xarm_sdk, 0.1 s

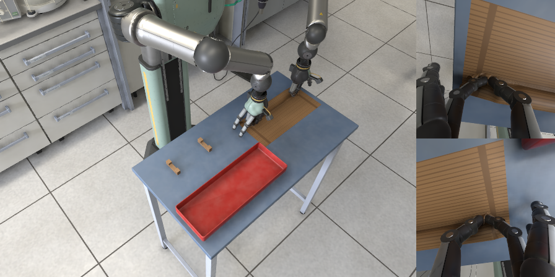R 423 64 19, 0 0 -100, -13 -99 0, 0, tips 0 -13 145, 23 86 142, 0 4 146, -23 85 141. L 421 331 19, 0 0 -100, 15 -99 0, 0, tips 0 14 144, 23 -86 141, 0 -4 145, -23 -86 141. Base. Camera 987 -681 1112, -46 40 -80, 65 76 0
right.set_servo_cartesian([423.3, 64.5, 19.2, -179.9, 0.1, -7.4])
right.set_gripper_position(0)
right.move_thumb(0.0, -13.1, 144.7)
right.move_index(23.0, 85.8, 141.5)
right.move_middle(0.0, 4.3, 145.7)
right.move_ring(-23.0, 84.9, 141.4)
left.set_servo_cartesian([420.6, 331.3, 19.4, -179.9, -0.2, 8.4])
left.set_gripper_position(0)
left.move_thumb(0.0, 13.8, 144.4)
left.move_index(23.0, -86.4, 141.2)
left.move_middle(0.0, -3.7, 145.3)
left.move_ring(-23.0, -86.1, 141.4)
base.move(0.0, 0.0, 0.0)

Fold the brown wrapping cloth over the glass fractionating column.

right.set_servo_cartesian([423.3, 64.2, 18.9, -179.9, 0.1, -7.4])
right.set_gripper_position(124)
right.move_thumb(0.0, -18.7, 145.1)
right.move_index(23.0, 101.8, 129.5)
right.move_middle(0.0, 18.3, 146.7)
right.move_ring(-23.0, 97.5, 133.1)
left.set_servo_cartesian([420.6, 331.6, 19.3, -179.8, -0.2, 8.4])
left.set_gripper_position(124)
left.move_thumb(0.0, 18.3, 144.8)
left.move_index(23.0, -102.3, 129.3)
left.move_middle(0.0, -18.7, 146.3)
left.move_ring(-23.0, -102.1, 130.4)
